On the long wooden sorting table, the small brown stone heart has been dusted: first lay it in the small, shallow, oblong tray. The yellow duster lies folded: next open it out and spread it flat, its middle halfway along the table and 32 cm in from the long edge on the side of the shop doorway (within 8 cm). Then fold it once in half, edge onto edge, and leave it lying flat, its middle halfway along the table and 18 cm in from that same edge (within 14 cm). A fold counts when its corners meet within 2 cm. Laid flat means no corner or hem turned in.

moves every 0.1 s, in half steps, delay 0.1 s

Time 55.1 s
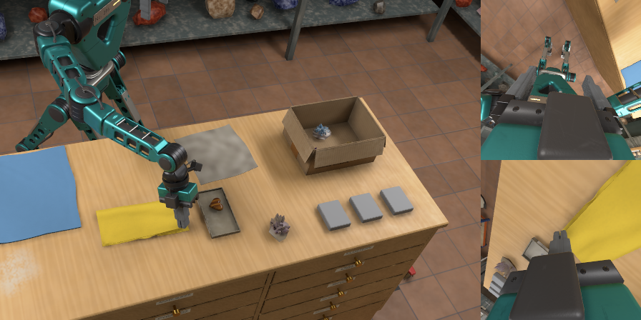C548 R508824475522593470411532533001e434772532 L471752620500600500458500409094e487712691

R511500494496500497525
R513492496498500500500
R511486496
R507470497
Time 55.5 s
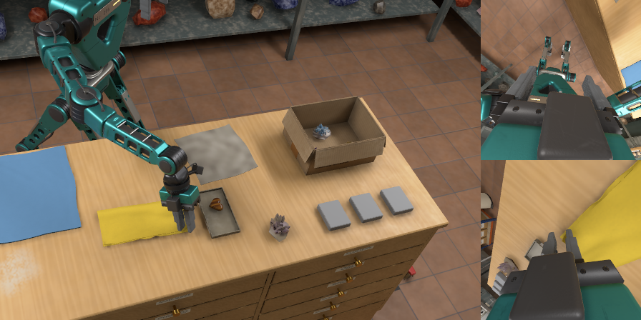C548 R510825474525591468412535532026e436773533 L471752620500600500458500409094e487712691

R500456502500500500503
R485448513
R472444527500500500507
R456442544
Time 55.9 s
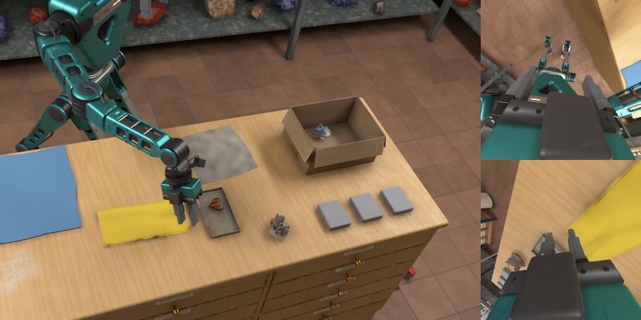C548 R510817475525591468412535532029e434769532 L471752620500600500458500409094e487712691

R446442554500500500506
R446446554
R454454546
R466464538
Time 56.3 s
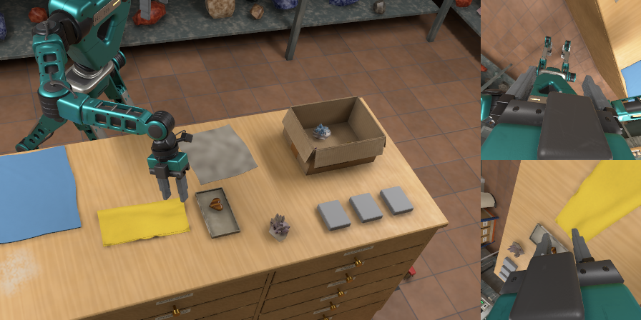C548 R499804485525591467412536532042e416764525 L471752620500600500458500409094e487712691

R474472527
R485486515
R495496505502500500503
hold
